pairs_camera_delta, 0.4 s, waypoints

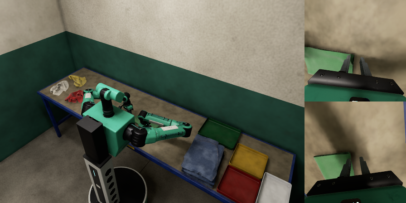R -55 264 1919, 11 70 71, -70 56 -44, 28. L -219 135 2073, 15 85 50, -61 -32 72, 30. Base. Camera 1470, 0 -78 -63

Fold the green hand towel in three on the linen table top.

R: position x=-2 y=-12 z=-12 rotation rx=-3.6 ry=-2.1 rz=+2.5 grip=+3 | L: position x=-1 y=-8 z=-17 rotation rx=+4.6 ry=+10.5 rz=+10.8 | base forward=+0 left=+0 turn_left=+0.0
